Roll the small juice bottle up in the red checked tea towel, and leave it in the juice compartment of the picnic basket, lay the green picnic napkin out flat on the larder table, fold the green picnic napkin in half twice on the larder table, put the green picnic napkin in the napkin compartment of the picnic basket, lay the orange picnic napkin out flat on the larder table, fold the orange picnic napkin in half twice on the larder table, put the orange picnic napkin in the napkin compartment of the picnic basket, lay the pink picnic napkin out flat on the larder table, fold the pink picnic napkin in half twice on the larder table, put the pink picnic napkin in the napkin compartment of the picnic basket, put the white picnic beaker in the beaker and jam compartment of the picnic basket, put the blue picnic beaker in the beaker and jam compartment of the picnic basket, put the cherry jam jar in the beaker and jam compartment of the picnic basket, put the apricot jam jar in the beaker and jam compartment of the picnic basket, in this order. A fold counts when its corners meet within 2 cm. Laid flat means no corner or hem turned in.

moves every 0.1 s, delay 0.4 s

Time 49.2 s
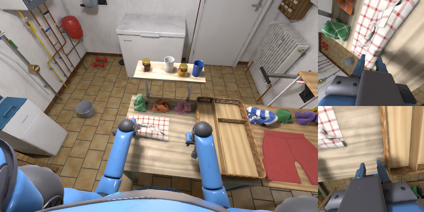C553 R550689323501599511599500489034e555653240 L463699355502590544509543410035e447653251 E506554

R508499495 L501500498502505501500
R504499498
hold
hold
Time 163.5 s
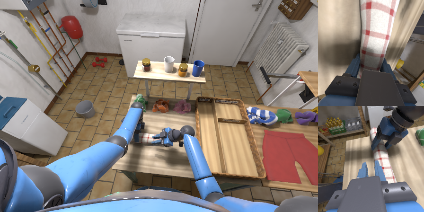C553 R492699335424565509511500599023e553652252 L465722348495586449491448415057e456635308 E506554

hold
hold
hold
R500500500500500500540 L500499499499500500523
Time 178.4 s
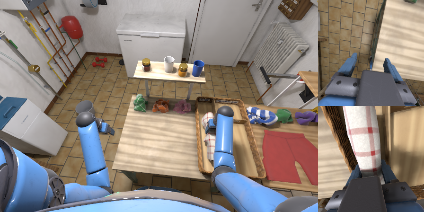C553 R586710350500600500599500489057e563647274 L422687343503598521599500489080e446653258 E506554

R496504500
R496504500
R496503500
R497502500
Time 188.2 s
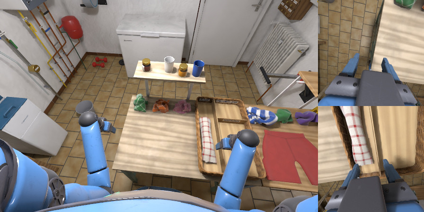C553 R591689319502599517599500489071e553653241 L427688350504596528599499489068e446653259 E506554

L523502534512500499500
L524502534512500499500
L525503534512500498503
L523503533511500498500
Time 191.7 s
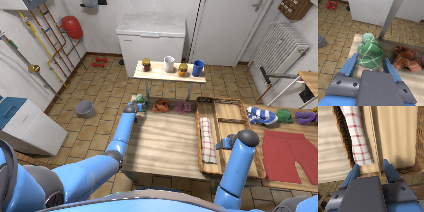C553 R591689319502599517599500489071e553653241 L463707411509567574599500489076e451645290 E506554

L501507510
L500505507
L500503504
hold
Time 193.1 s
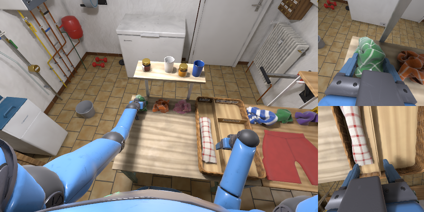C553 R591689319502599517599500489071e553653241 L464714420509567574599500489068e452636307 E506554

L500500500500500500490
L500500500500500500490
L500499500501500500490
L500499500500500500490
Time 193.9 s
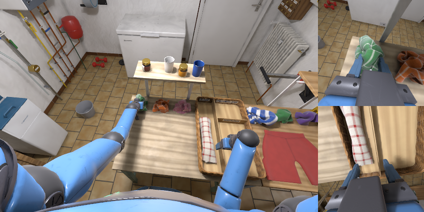C553 R591689318502599517599500489071e553653241 L464714420509567574599500489046e452636307 E506554

L500500500500500500490
L500500500500500500491
L500500500500500500492
L500499500
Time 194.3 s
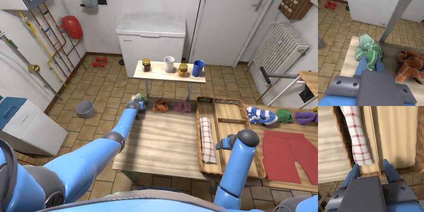C553 R591689318502599517599500489071e553653241 L464714420509567574599500489020e452636307 E506554

L500499499500500500495
hold
L500500500
hold
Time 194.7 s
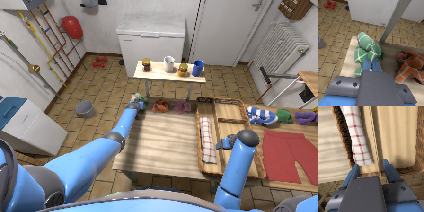C553 R591689319502599517599500489071e553653241 L464714420509567574599500489007e452636307 E506554

hold
hold
hold
hold
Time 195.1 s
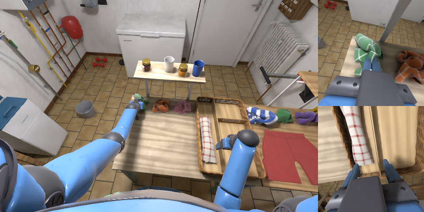C553 R591689319502599517599500489071e553653241 L464714420509567574599500489006e452636307 E506554

hold
hold
hold
hold
hold
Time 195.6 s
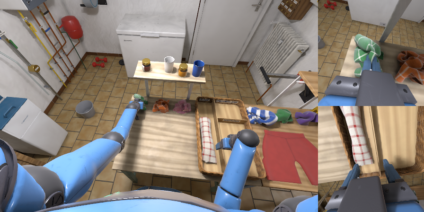C553 R591689319502599517599500489071e553653241 L464714420509567574599500489006e452636307 E506554

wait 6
L500499499
R499499500501499500500 L500497497
R496498501503498500500 L500494492
R493498502504496500500 L501489485
R489496503506494500500 L502483478
R486495503508493500500 L502478474501501500500
R483496503509492500500 L504475472501502500500
R481496504509491501500 L506474472502503500500
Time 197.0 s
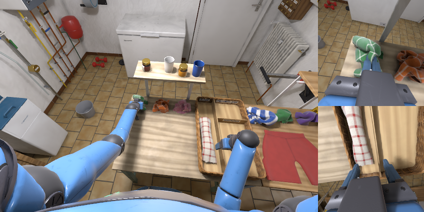C553 R590688319502598519600500490071e553653239 L464713418509567574599500489006e452638303 E506554

R479496504510490502500 L509474473503505499500
R478497504511490502500 L512474474503506499500
R477497504511490502500 L514473475503507499500
R477497504511490503500 L515473475504508499500
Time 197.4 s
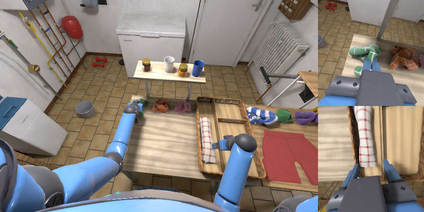C553 R584687320500596529600500501071e550652234 L465704407510566574599500487006e451647286 E506554

R476497504511491503500 L516473474504508499500
R476497504511491503500 L515472474503508499500
R476497504511490503500 L515472476504508499500
R475497505511489503500 L515471477504508499500
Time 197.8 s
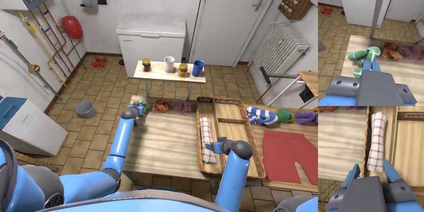C553 R574685322492590543599501516071e547651226 L470692395517563576598499479006e450651272 E506554

R474497504510489504500 L515469478505509498500
R473497503509489505500 L515468479506510497500
R472497503509488505500 L515467482506510496500
R472497503509488506500 L515466484506510496500
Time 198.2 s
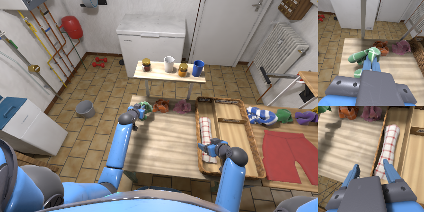C553 R563684325481581556595501531071e544649219 L476679384527558577595500468006e448652260 E506554

R472498502509488506500 L515466484507511496500
R472498502508488506500 L516466483507511496500
R472498502508488506500 L516466484506510496500
R474498502508489506500 L516467485506509496500
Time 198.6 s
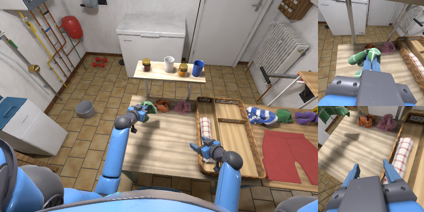C553 R551683327466570562588501547071e544648215 L483665374539551577589499455006e447653252 E506554

R479498501506491505500 L513473487505508496500
R486499501505493503500 L510481490504506497500
R492499501503496502500 L505489494502504499500
R496499500501498501500 L502495498
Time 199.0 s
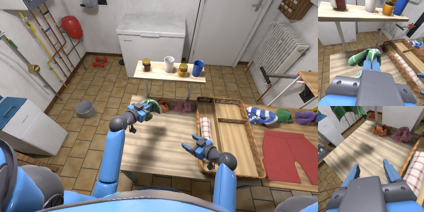C553 R539682328448558563578501563071e546648214 L489650367554541574581499441006e446652249 E506554

hold
L500499500501500499500
hold
L500500500500500500500
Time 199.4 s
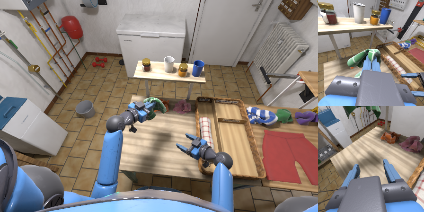C553 R532681328439551561571500571071e547648215 L494641362562534570575500434006e446652248 E506554

R500500500
hold
hold
hold
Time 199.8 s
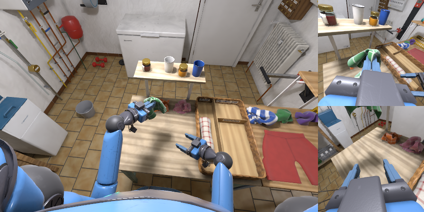C553 R531681328438551560570500571071e547648215 L494640362563533570575500434006e446652248 E506554

R501501500
hold
R500500500
hold
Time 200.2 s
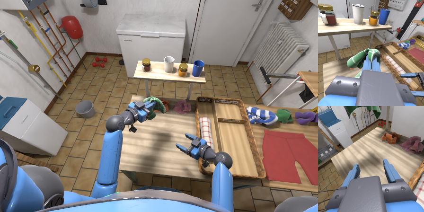C553 R531681328438551560570500571071e547648215 L494640362563534570575500434006e446652248 E506554

hold
hold
hold
hold
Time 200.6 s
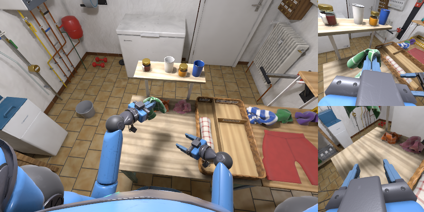C553 R531682328438551560570500571071e547648216 L494640362563534570575500434006e446652248 E506554

hold
hold
hold
hold
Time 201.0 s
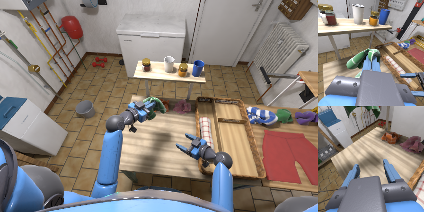C553 R531682328438551560570500571071e547648215 L494640362563534570575500434006e446652248 E506554

hold
hold
hold
hold
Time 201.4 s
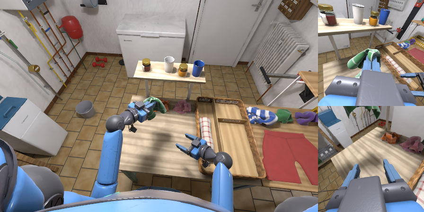C553 R531682328438551560570500571071e547648215 L494640362563534570575500434006e446652248 E506554

hold
hold
hold
hold
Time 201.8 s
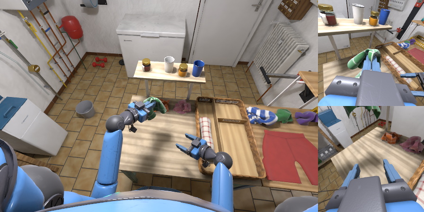C553 R531682328438551560570500571071e547648215 L494640362563534570575500434006e446652248 E506554

hold
hold
hold
hold
hold
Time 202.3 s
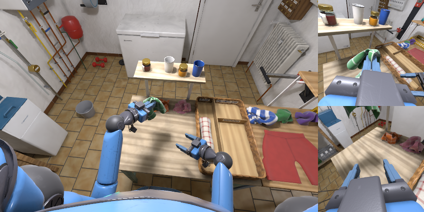C553 R531682328438551560570500571071e547648215 L494640362563534570575500434006e446652248 E506554

hold
hold
hold
hold
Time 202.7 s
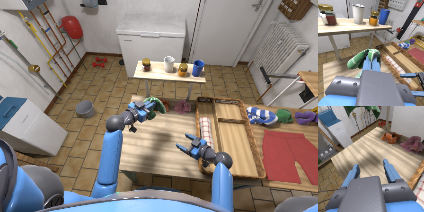C553 R531682328438551560570500571071e547648215 L494640362563534570575500434006e446652248 E506554

hold
hold
hold
hold
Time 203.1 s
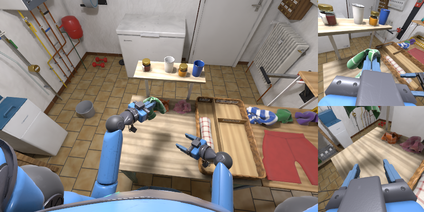C553 R531682328438551560570500571071e547648215 L494640362563534570575500434006e446652248 E506554

hold
hold
hold
hold
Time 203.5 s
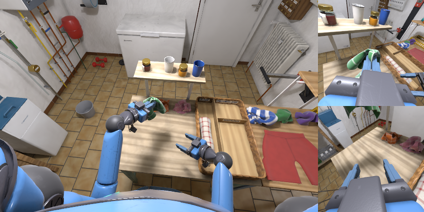C553 R531682328438551560570500571071e547648215 L494640362563534570575500434006e446652248 E506554

hold
hold
hold
hold
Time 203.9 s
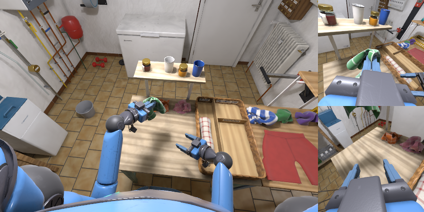C553 R531682328438551560570500571071e547648215 L494640362563534570575500434006e446652248 E506554

hold
hold
hold
hold
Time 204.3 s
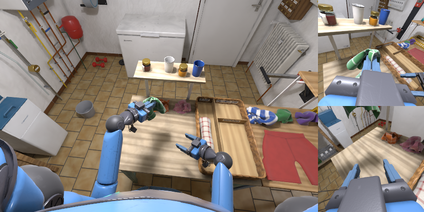C553 R531682328438551560570500571071e547648215 L494640362563534570575500434006e446652248 E506554

hold
hold
hold
hold
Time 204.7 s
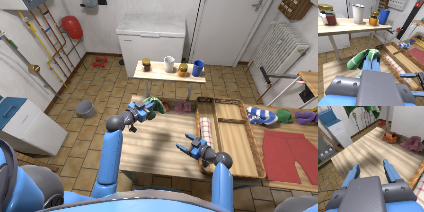C553 R531682328438551560570500571071e547648215 L494640362563534570575500434006e446652248 E506554

hold
hold
hold
hold
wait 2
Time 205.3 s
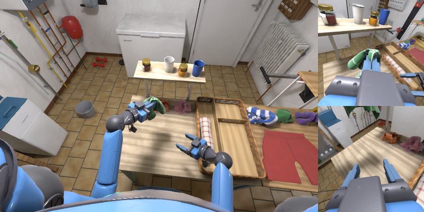C553 R531682328438551560570500571071e547648215 L494640362563534570575500434006e446652248 E506554

hold
hold
hold
hold
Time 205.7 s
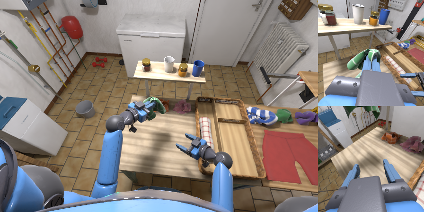C553 R531682328438551560570500571071e547648215 L494640362563534570575500434006e446652248 E506554

hold
hold
hold
hold
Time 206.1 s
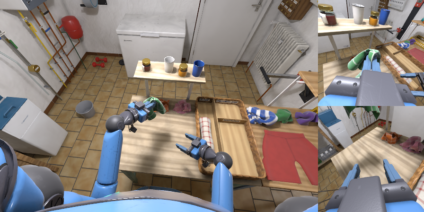C553 R531682328438551560570500571071e547648215 L494640362563534570575500434006e446652248 E506554

hold
hold
hold
hold
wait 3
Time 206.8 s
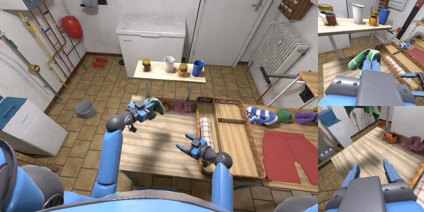C553 R531682328438551560570500571071e547648215 L494640362563534570575500434006e446652248 E506554

hold
hold
hold
hold
